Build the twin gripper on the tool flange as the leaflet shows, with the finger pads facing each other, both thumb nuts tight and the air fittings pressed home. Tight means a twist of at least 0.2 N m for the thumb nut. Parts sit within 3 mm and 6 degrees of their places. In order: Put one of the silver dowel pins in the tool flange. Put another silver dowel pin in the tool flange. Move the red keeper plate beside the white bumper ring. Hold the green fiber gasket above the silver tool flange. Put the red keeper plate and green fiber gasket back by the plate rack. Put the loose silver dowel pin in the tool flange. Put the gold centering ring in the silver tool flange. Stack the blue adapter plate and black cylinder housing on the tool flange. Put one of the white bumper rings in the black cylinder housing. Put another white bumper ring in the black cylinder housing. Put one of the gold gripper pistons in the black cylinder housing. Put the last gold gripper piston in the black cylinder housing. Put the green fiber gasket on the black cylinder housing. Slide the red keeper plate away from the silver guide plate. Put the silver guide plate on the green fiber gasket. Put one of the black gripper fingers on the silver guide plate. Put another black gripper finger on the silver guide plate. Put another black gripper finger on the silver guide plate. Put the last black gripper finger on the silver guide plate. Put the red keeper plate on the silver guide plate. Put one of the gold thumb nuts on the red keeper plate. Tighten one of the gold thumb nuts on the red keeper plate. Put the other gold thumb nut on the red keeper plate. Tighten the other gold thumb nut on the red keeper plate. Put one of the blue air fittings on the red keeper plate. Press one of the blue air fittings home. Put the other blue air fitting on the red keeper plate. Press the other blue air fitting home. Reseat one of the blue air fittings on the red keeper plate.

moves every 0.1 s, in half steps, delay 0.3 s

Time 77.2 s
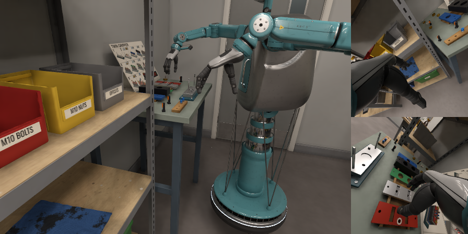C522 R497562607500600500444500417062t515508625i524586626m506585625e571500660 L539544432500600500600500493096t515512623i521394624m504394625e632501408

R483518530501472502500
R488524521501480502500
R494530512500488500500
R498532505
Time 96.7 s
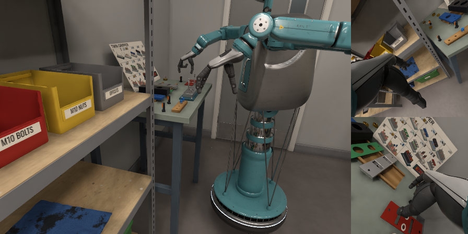C522 R519564623500600500404500528041t515508624i515585625m506543575e591502670 L539544432500600500600500493096t515512623i521394624m504394625e632501408

R444496438t500503500i500496500m500500501e425494450
R445500436t500504500i500497500
R447506437i500496500m500499499
R449516436500502500500t501509499i501490499m500500497
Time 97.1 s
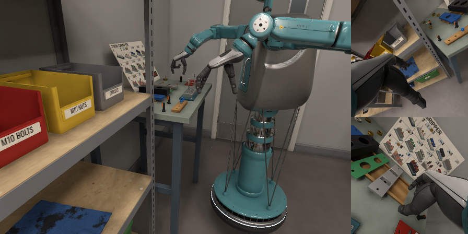C522 R507563609500600500404500529035t515512624i515580625m506544574e573501661 L539544432500600500600500493096t515512623i521394624m504394625e632500408

R449522436t501500500i500499500m500500499
R447522437501502502500t500499500i500502500m500500501e449510431
R448522438501502502500
R448522438t500499500m500500501
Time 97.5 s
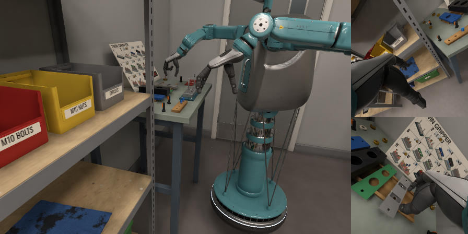C522 R496565595500600500404500529027t515517624i515575625m506543574e558502649 L539544432500600500600500493096t515512623i521394624m504394625e632501408

R457526447498502501500
R469526464
R484526481
R495524494501500502500
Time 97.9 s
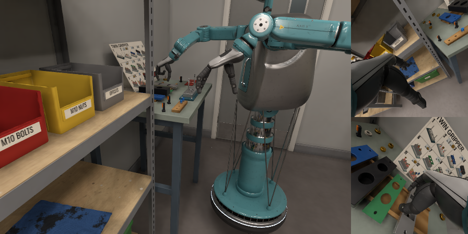C522 R484570581501600501405500531029t515516624i515576625m506543574e548505633 L539544432500600500600500493096t515512623i521394624m504394625e632500408

R499522498
R498516501
R498510501
R501506502
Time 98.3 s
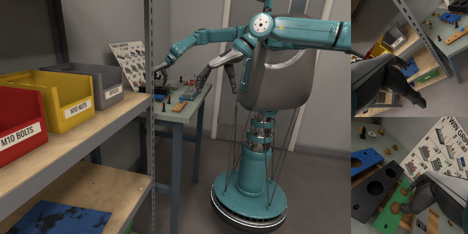C522 R480575576500600500405500531028t515517624i515577625m506543574e545509626 L539544432500600500600500493096t515512623i521394624m504394625e632500408

hold
hold
hold
R500506500
